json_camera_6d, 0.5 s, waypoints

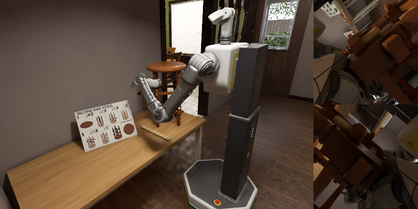R 107 -237 1625, -93 18 -31, 36 44 -82, 0, tips 17 40 132, 21 40 93, 6 36 80, -9 24 81. L 7 -191 1525, 24 -37 90, -97 -17 19, 0, tips 17 -40 133, 23 -42 113, 6 -36 81, -9 -25 80. Base. Camera 1411, -4 -92 -39
{"right": {"position": [0.107, -0.237, 1.625], "rotation": [0.008, 0.878, 0.478, 0.361, 0.444, -0.820], "gripper": 0.000, "thumb": [0.017, 0.040, 0.132], "index": [0.021, 0.040, 0.093], "middle": [0.006, 0.036, 0.080], "ring": [-0.009, 0.024, 0.081]}, "left": {"position": [0.007, -0.191, 1.525], "rotation": [-0.079, 0.913, 0.399, -0.966, -0.168, 0.195], "gripper": 0.000, "thumb": [0.017, -0.040, 0.133], "index": [0.023, -0.042, 0.113], "middle": [0.006, -0.036, 0.081], "ring": [-0.009, -0.025, 0.080]}, "base": [0.000, 0.000, 0.000]}

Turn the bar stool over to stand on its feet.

{"right": {"position": [0.107, -0.233, 1.625], "rotation": [-0.002, 0.892, 0.452, 0.361, 0.422, -0.831], "gripper": 0.000, "thumb": [0.019, 0.052, 0.129], "index": [0.020, 0.037, 0.089], "middle": [0.006, 0.035, 0.076], "ring": [-0.008, 0.022, 0.078]}, "left": {"position": [0.007, -0.188, 1.526], "rotation": [-0.045, 0.909, 0.415, -0.968, -0.142, 0.205], "gripper": 0.000, "thumb": [0.019, -0.053, 0.129], "index": [0.024, -0.039, 0.111], "middle": [0.006, -0.034, 0.077], "ring": [-0.009, -0.024, 0.079]}, "base": [0.000, 0.000, 0.000]}
